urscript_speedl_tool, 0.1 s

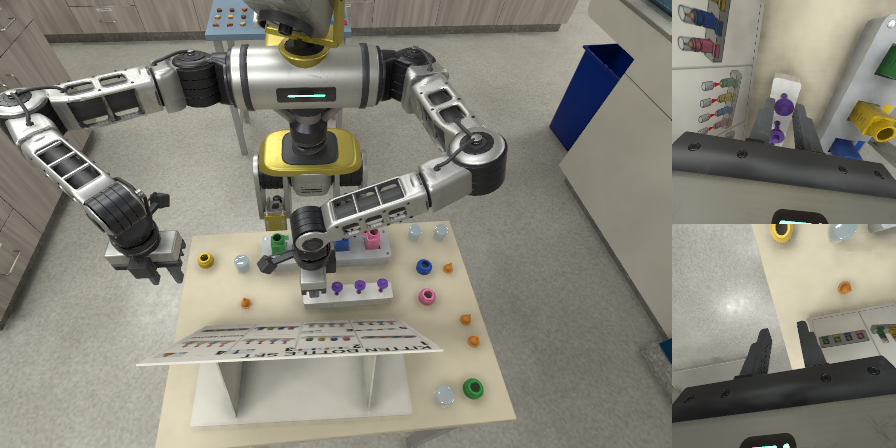R -313 628 330, 0 100 0, 100 0 9, 34. L -33 697 349, 0 100 0, -9 0 100, 24. Base. Camera 1614, 2 81 59, 100 -2 0

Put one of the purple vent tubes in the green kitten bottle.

speedl(in_tool([0.000, 0.000, 0.000, 0.00, 0.00, 0.00]), a=5) # right
rq_move(177) # right
speedl(in_tool([0.000, 0.000, 0.000, 0.00, 0.00, 0.00]), a=5) # left
rq_move(255) # left
set_base([0.000, 0.000, 0.00])
